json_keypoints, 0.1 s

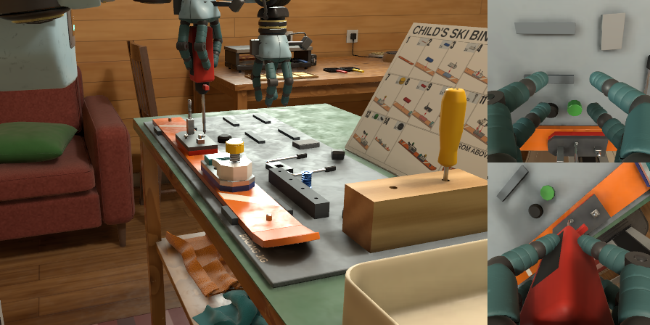R 373 82 1013, 2 3 -100, -64 -77 -4, 15, tips 20 -15 128, 19 16 128, -19 17 129, -19 -19 130. L 534 99 930, 0 0 -100, 0 -100 0, 39, tips 19 28 131, 19 -28 131, -19 -28 131, -19 28 131. Base. Camera 89 -955 1140, 32 90 -30, 94 -34 0
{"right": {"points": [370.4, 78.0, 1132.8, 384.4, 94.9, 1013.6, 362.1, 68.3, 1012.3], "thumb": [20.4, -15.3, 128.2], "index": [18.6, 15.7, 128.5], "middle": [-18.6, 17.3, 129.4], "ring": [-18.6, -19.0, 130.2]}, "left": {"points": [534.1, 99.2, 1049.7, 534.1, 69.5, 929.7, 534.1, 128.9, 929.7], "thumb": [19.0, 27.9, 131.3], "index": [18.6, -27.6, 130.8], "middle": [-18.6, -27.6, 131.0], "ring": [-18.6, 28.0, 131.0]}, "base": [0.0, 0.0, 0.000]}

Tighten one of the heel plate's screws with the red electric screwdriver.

{"right": {"points": [370.1, 77.8, 1146.3, 380.1, 88.7, 1026.8, 366.2, 74.0, 1026.0], "thumb": [18.5, 8.3, 115.9], "index": [18.6, -20.1, 104.9], "middle": [-18.6, -21.9, 103.0], "ring": [-18.6, 22.2, 103.2]}, "left": {"points": [533.9, 99.3, 1049.3, 533.9, 69.2, 929.3, 533.9, 129.3, 929.3], "thumb": [18.9, 28.2, 131.4], "index": [18.6, -28.5, 131.3], "middle": [-18.6, -28.0, 131.1], "ring": [-18.6, 28.4, 131.1]}, "base": [0.0, 0.1, 0.000]}
